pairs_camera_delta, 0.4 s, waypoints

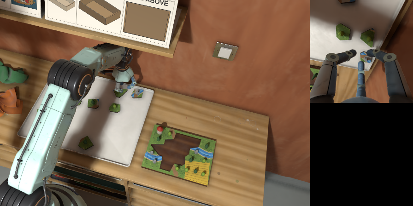R -147 -79 1328, -5 53 85, 49 -73 48, 30, tips 0 -23 147, 20 12 146, -20 11 147. Base. Camera 1200, 4 -52 -85

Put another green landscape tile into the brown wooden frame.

position x=-27 y=-10 z=+31 rotation rx=+0.4 ry=-2.3 rz=-4.1 index index_x=+0 index_y=+0 index_z=+0 middle middle_x=+0 middle_y=+0 middle_z=+0 | base forward=+0 left=+0 turn_left=+0.0
